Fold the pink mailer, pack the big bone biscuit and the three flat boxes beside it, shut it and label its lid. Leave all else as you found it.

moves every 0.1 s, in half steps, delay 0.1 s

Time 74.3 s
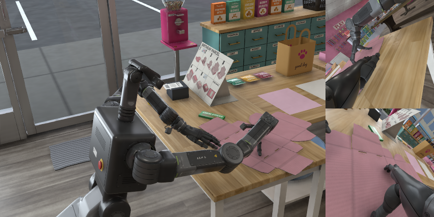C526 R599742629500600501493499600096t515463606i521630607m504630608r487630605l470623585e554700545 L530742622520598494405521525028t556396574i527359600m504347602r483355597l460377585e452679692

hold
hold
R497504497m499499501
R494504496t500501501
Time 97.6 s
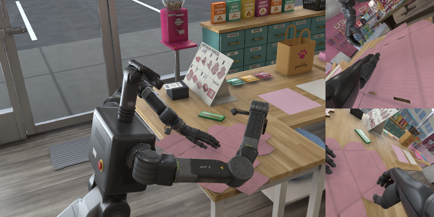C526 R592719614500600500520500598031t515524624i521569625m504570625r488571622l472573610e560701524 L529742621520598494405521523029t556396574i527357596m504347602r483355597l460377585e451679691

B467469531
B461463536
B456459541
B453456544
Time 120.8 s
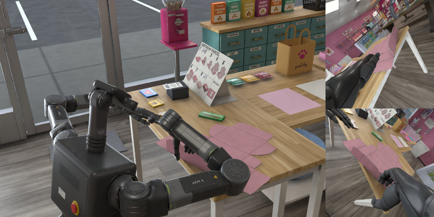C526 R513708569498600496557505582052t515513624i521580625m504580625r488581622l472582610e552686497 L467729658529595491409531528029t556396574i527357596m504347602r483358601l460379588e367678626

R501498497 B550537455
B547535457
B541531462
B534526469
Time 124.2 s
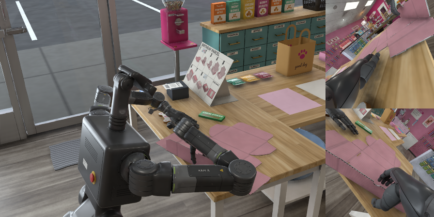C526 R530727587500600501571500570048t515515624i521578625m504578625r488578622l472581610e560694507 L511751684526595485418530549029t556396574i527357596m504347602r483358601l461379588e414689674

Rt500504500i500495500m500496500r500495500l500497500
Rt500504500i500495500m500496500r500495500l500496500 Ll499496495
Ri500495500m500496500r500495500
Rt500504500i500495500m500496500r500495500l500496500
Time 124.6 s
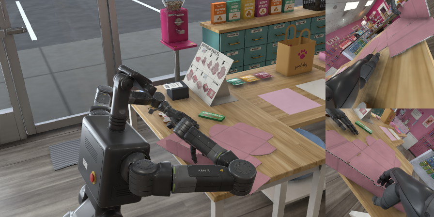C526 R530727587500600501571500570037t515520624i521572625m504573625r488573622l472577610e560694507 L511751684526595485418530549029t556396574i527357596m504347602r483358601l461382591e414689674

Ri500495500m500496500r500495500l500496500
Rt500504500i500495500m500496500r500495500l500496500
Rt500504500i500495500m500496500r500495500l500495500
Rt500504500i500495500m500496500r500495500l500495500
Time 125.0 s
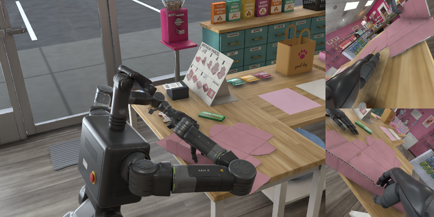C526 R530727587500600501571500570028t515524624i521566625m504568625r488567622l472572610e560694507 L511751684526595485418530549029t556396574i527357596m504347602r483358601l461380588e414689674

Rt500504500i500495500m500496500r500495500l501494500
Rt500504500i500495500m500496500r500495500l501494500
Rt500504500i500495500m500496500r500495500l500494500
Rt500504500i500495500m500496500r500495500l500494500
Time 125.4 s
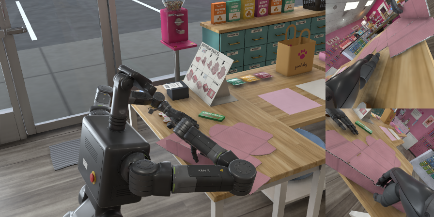C526 R530727587500600501571500570018t515529624i521560625m504563625r488561622l473566610e560694507 L511751684526595485418530549029t556396574i527357596m504347602r483358601l461379588e414689674

Rt500504500i500495500m500496500r500495500l500494500
Rt500504500i500494500m500496500r500495500l500494500
Rt499505500i500494500m500496500r500495500l500494500
Rt499505500m500496500l500495500
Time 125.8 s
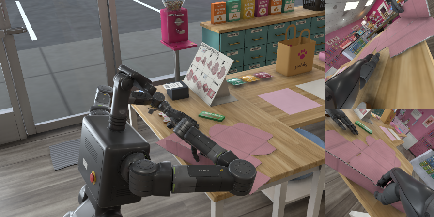C526 R530727587500600501571500570008t516534624i521554626m504558625r488555622l472558610e560694507 L511751684526595485418530549029t556396574i527357596m504347602r483358601l461379588e414689674

Rt500505500m500496500
Rt500500499m500495500
Rt500502499i500497499m500498500l500499499
Rt501514495i499490496m500499498r500498499l500496499
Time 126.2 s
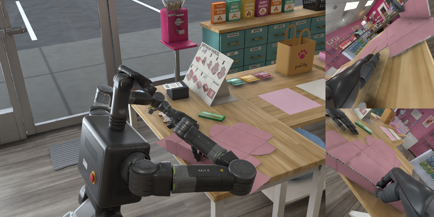C526 R530727587500600501571500570001t515536625i521552626m504553625r487552622l472553610e560694507 L511751684526595485418530549029t556396574i527357596m504347602r483358601l461379588e414689674

Rt503527489i498485493m500496497r501496498l500496500
Rt504535483i498480491m500494496r501495498
Rt505533484l501498500
Rl502497499
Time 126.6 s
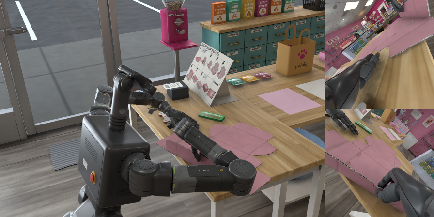C526 R530727587500600501571500571000t514538624i517551625m504552624r488551622l471550610e560694507 L511751684526595485418530549029t556396574i527357596m504347602r483358601l461379588e414689674

Rl501498499
hold
hold
R499486498
R501476497
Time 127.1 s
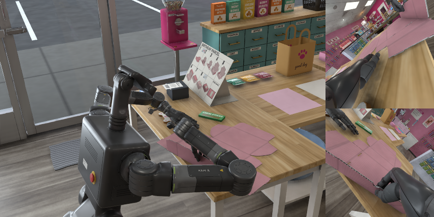C526 R530727587500600501571500571000t515538624i520550626m504551623r488550622l472549609e560694506 L511751684526595485418530549029t556396574i527357596m504347602r483358601l461379588e414689674

R501464497 Ll500501500
R502458499
R502454499e503468509 Ll500498497
R503454501 Ll499496495
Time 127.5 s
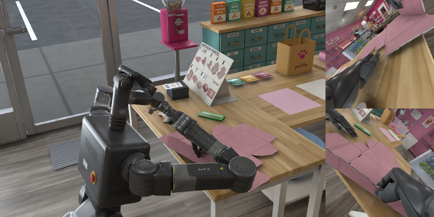C526 R530721587500600501571500570000t515538624i520550626m504551623r488550621l472549609e560690507 L511751684526595485418530549029t556396574i527357596m504347602r483358601l461381590e414689674

R502454499
R502452499
R502456499e497460503 Lr500501500
R503458503e497448497 Lr500497496
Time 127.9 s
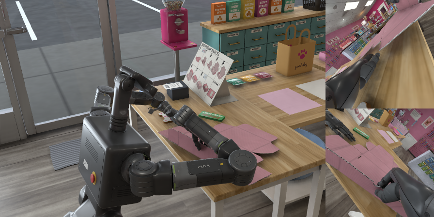C526 R531711587500600501571500570000t515538624i520550626m504551623r488550621l472549609e560684509 L511751684526595485418530549029t556396574i527357596m504347602r483358601l461380589e414689674

R505458502500502500500
R505458502
R505460502
R506460504t503532484m500496498l499499500
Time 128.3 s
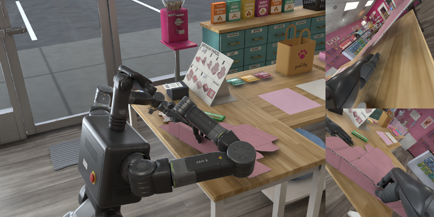C526 R532703588500600500571500570000t515538624i520550626m504551623r488550621l472549609e560676509 L511751684526595485418530549029t556396574i527357596m504347602r483358602l461380588e414689674

R503468503
R503476501
R500486500 L499496498
hold
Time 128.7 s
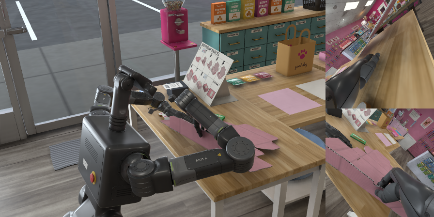C526 R533697589500600500571500570000t515539624i520550626m504551623r488550621l471549609e559672510 L511751684526595485418530549029t556396574i527357596m504347602r483358601l461380588e414689674

hold
hold
L515498501499504498500e523514500
Rl501499499 L532498506499510498500
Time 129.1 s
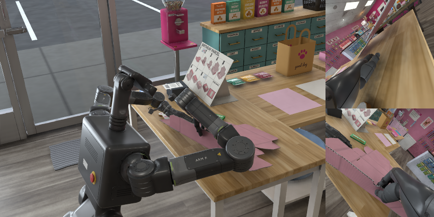C526 R533696589500600500571500570000t515539624i520550626m504551623r488550621l471549609e559672510 L511751684526595484419530549029t556396574i527357596m504347602r483358601l461379588e414689674

L547500507498516501500e572530500
L555500506500520500500
L558500501500522500500e592534491
Re499492498 L556494496499520498500
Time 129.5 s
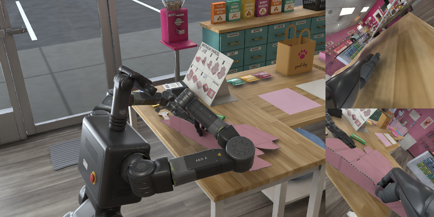C526 R533697589500600500571500570000t515539624i520550626m504551623r488550621l472549609e559672510 L521752686525595480425531559029t556396574i527357596m504347602r483358601l460379588e427694674

R499496496 L551498489499518498500r500501500e588528478
L550498485501516497500r499497496
L547500475500516500500
L546496469501514502500
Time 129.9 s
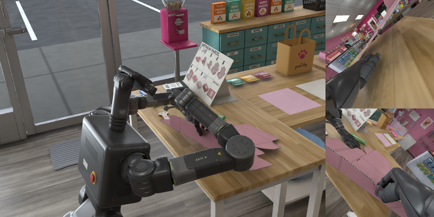C526 R533696589500600500571500570000t515539624i520550626m504551623r488550621l472549609e559671510 L532752684523594477434533568029t556396574i527357596m504347602r483359603l460379588e444699671

L545494463503512501500
L541496460502508499500r500497496
L538496457500506500500
L536498458500502500500
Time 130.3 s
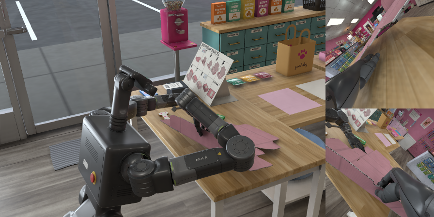C526 R533696589500600500571500570000t515539624i520551626m504551623r488550621l472549609e559671510 L541752677521595475439532573029t556396574i527357596m504347602r483358601l460379588e456700666

L534496457
L531496460l500501500
L524496466l500498497
Rt502531485r500498499l501499500 L516496473l500498497
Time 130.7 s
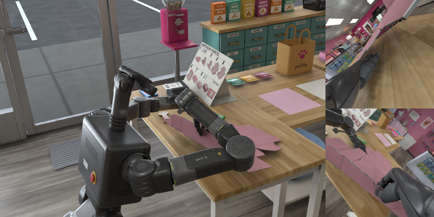C526 R533696589500600500572500570000t515539624i520551626m504551623r488549621l472548609e559671510 L548752669520595475440532573029t556396574i527357596m504347602r483358601l461380589e460701664

hold
L500496494l499497496
Ri498478490 Ll499497495
hold
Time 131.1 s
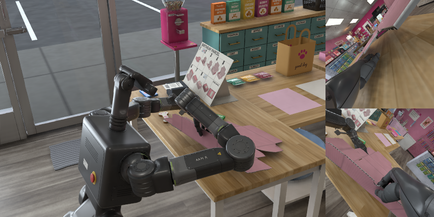C526 R533696589500600500572500570000t515539624i521551626m504551623r488549621l473548609e559671510 L550752667520595475440532573029t556396574i527357596m504347602r483358601l461380588e461701664

Ll499497495
Ll499497495
Ll499497494
R499498496500498500500 Ll499497494
Ll499497493
Ll499496493
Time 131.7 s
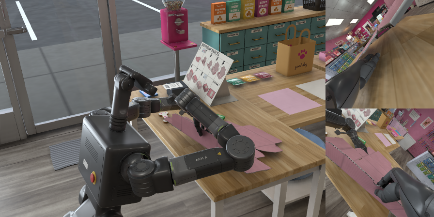C526 R533696589500600500571500570000t516539624i522551626m504551623r488549621l473547609e559671510 L550752667521595475440533573029t556396574i527357596m504347602r483358601l460377586e461701664

Ll500497493
Ll500500498
Ll500500499
Rt500531485i497479490r500499500 Ll500500501
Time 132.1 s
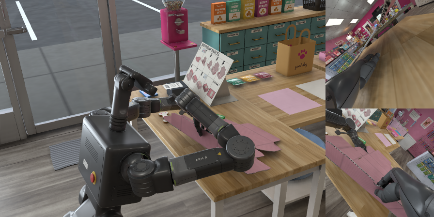C526 R533696589500600500571500570000t516539624i522551626m504551623r488549621l473547609e559671510 L550752667521595475440532573029t556396574i527357596m504347602r483358601l460375579e461701664

R497502499 L499496496l500500501
R497510497 L500494494497500499500
R495520493 L500494494494500496500l501501502
R497528491 L501496491494500494500
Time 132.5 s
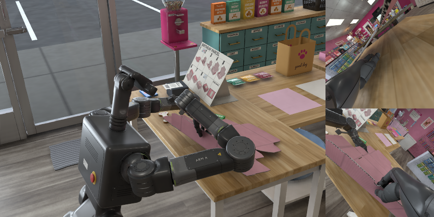C526 R533698589500600500571500570000t516539624i521552626m504551623r487549622l472548609e559672510 L550751666521594474440534572029t556396574i527357596m504347602r483358601l460375580e461701664

R497532491 L501496491494500494500l500501502
R497532491t500530485i498478489m501496498r500497499l501499500 L501496491494500494500l500501502
R495534491 L501494491494500494500l500501502
R495534493 L501494491494500494500
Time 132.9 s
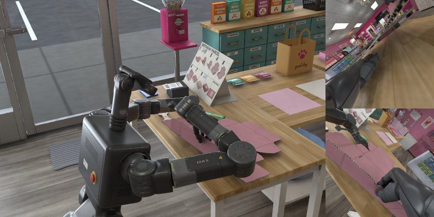C526 R532705588500600500571500570000t515539624i521552626m504551624r487549622l472548609e560676508 L551751665525592469442540571029t556396574i527357596m504347602r483358601l460376583e460703663

R498534494 L501496491491500493500
R498534494499500498500 L501498491491500493500l500501501e506520492
R498534494 L501496491494500494500
R496534495t499529485r501496499l502499499 L501496491494500494500
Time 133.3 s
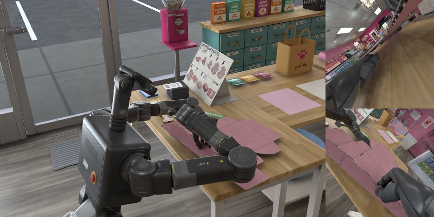C526 R532713587500600500571500570000t515539624i521552626m504551624r487549622l473548609e560681507 L551751663530588464444547568029t556396574i527357596m504347602r483358601l460377584e460706663

R496534495 L499496492494500494500
R496536495 L499498492494500494500
R499534496 L502494493492500494500m500499499e509516489
R496532495 L502496493492500494500i500499500
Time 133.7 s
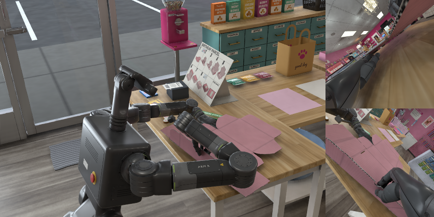C526 R531721586500600500571500570000t515539624i521551626m504551624r487549623l474548609e560685507 L552750662534585460446552566029t556396574i527357596m504347602r483358601l460377585e460708662

R496526495t499529486i498478490m500497499r501495498l499500500 L502496493494500496500
R497520497e501508496 L500496494496500495500i499500501
R497510499 L498496494i500501501r500501500e506512492
R499504498 Lr500497496
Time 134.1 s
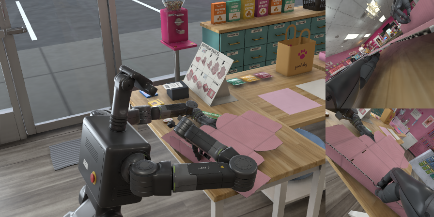C526 R531726586501600500571499570000t515538624i521551626m504551624r487548622l473547609e560689506 L552750661536582456448557564030t556396574i527356597m504346602r483358601l460377585e461710661

R499500498 L499498496
hold
Li500499499
Rt499524490i499484493m500498499r501497499
Rt499508497i500495498m500499499r500499500 Li500499499
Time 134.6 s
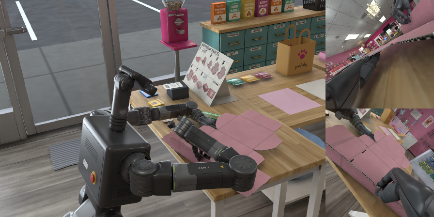C526 R531726586501600500571499570000t515538624i521550626m504550624r487548622l473547609e560688506 L552750661536582456448557563030t556396574i527357597m504346602r483358601l460377585e461712660

Rt500499500i501501500m500501500r500501500 Li500499499
Rt501499500i502501500m500501500r500501500l500502500 Li500499498
Rt500499500i500502500m500502500r500502500l500503500 Li500499498
Rt500499499i500502500m500503500r500503500l500504500 Li500501500
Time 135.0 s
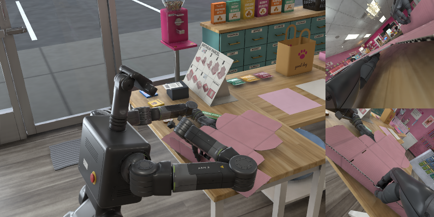C526 R531726586501600500571500570001t515536625i521552626m504551624r487549622l473548609e560689506 L552750661536582456448557563030t556396574i527356596m504346602r483358601l460377585e461712660

Rt500495500i500508501m500507501r500507500l499506500
Rt500489500i500512500m500512502r500514500l500513501 Li500501501
Rt500486500i500515500m500516501r500518501l499521501 Li500501501
Ri500514499m500513501r501513500 Li500501502
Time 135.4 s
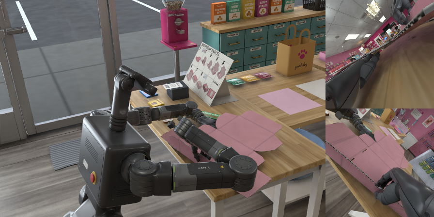C526 R531726586501600500571500570013t515531624i521559626m504558624r487556622l472555609e560689506 L552750661536582456448557563030t556396574i527357597m504346602r483358601l460377585e461712660

Rt500495500m500509500r501508499l501510500 Li500499500
Rr501506499l501506499
Ri500501500
Lm500501500r500501500
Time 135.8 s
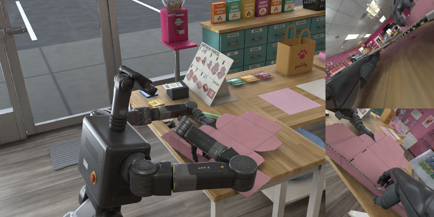C526 R531726586501600500571500570037t515521624i521573625m504572625r488570622l473573609e560689506 L552750661536582456448557563030t556396574i527356597m504346602r483358601l460377585e460712660

R499494498 Lr499497496
R499476498
R499456498 Lm500499499
R499446498
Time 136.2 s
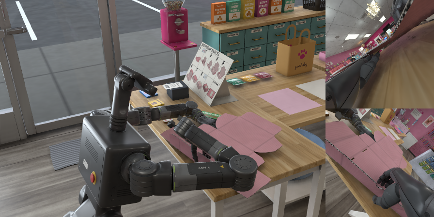C526 R531725586500600500571500570037t515521624i521573625m504572625r488573622l473575609e560688506 L552750661536582456448557563029t556396574i527356597m504348602r483359602l460377585e460712660

R504450499500498500500t500504500i500497500m500498500r500496500l500497500 Lr500497496
R518470502500488500500t500506500i500495500m500495500r500494500l500495500
R534488505502478499500i500495500l500494500 Lm500501501
R538500506502472499500t500505500i500494500m500495500r500494500l500495500
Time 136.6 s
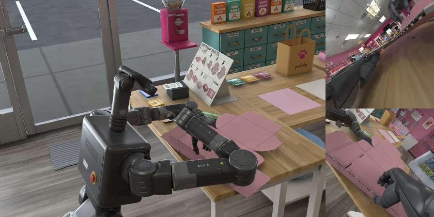C526 R532716587501600500569500573032t515524625i521570626m504571625r488570622l473573609e561683505 L552750661536582456448557563030t556396574i527356597m504347602r483358601l460377585e461712660

R537502504500470500500t500504500i500494500m500495500r500494500l500495500 Lm500501502
R532504502500470500500t500504500i500494500m500495500r500494500l500495500
R530502502500470500500t500504500i500494500m500495500r500494500l500496500 Lm500499500
R525502500502470499500t500504500i500494500m500495500r500494500l500496500e500506468 Lm500499499
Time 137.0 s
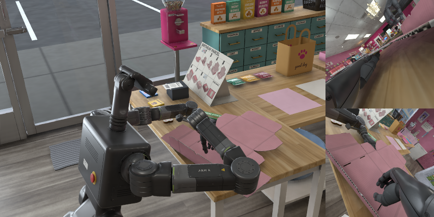C526 R540716588501600500552500585019t515529625i521563626m504564625r488563622l472566609e561686498 L552750661536582456448557563029t556396574i527356597m504348604r483358601l460377585e461712660

R525502498503470501500t500505500i500494500m500495500r500494500l500496500 Li500499499m500499498
R524506496500470500500t500505500i500494500m500495500r500494499l500496500 Lm500498497
R520508495500470500500t500505500i500494500m500495500r500494499l500496500 Lm500497497
R518510496500470500500t500505500i500494500m500495500l500496500
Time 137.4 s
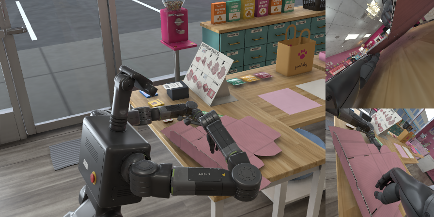C526 R546717588500600500532500595007t515535625i521556626m504558625r488555622l472561609e561687492 L552750661536582456448557563029t556396574i527356597m504349605r483358601l460377585e460712661

R518512496502470499500t500505500m500495500r500497500l500496500
R516516497502470499500t500505500m500495500l500496500 Li500499499
R517520494500470500500t500504499i500497499m500499500l500495500
R518522496500470500500t501515494i500491496m500496498
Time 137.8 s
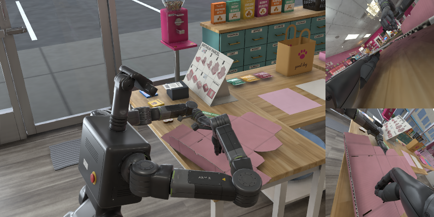C526 R549720588500600501511499599000t515540625i521552626m504552625r488551621l472556609e561691488 L552750661536582456448557564030t556396574i527355596m504346602r483358601l460377585e460712661

R516524497500470500500t502524490i499487494m500495497 Lm500501501
R516532497500470500500t504532483i498481491m501492496
R513540495500472500500
R509540497500482500500i498481491 Lm500500499
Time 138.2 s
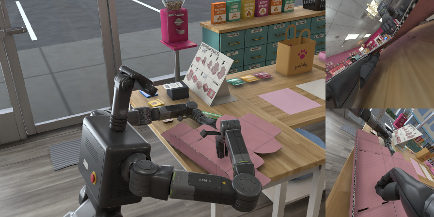C526 R553726587500600500489500599000t514546623i521551626m504550624r488551621l472553609e560695488 L552750661536582456448557563030t556396574i527355595m504347603r483358601l460377585e460712661

R504532499 Lm500499498
R500526500
R497520499 Lm500499498
R497518497e499504498
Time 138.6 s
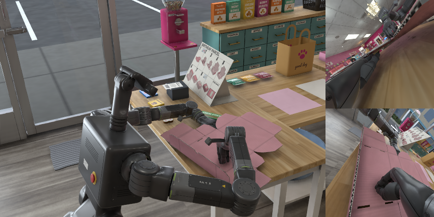C526 R555733587500600500481500598000t514547622i521552626m505550625r488551621l472553609e559699488 L552750661536582456448557564030t556396574i527355595m504347602r483358601l460377585e460712661

R496518495
R498516494 Lt499500500m500498498
Lt499499500
Lt501500500i500501501
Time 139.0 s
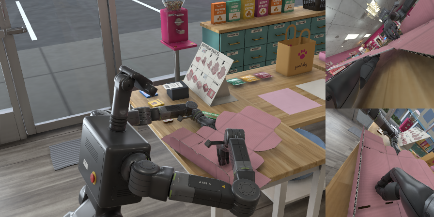C526 R555735588500600501481499598000t514547622i521552626m505551625r488551621l472553609e559699487 L552751661536582456448557564030t556397575i527355595m504348602r483358601l460377585e460712660

Lt499499499
Lt500499499i500501501m500500501
Lm500500501
hold
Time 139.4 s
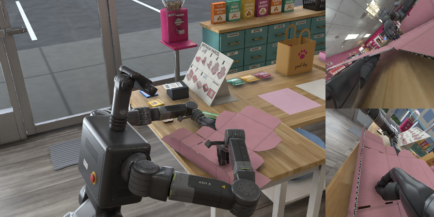C526 R555736588500600501481499598000t514547622i521552626m505551625r488551621l472553609e559699487 L552751661536582456448557564030t556396575i527357598m504346601r483358601l460377585e460712660

R498514494
R496516495 Li499499498
R498518494
Lt499499498i499499498
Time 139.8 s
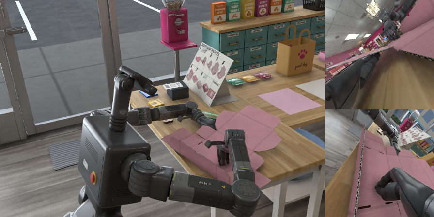C526 R555736588500600502481498598000t514547622i521551626m505551625r488551621l472553609e559699487 L552751661537582457448557564029t556396575i527358599m504346602r483358601l460377585e460712660

Li499498497
hold
Lt499498498i500499497
Lt498498499i500499498
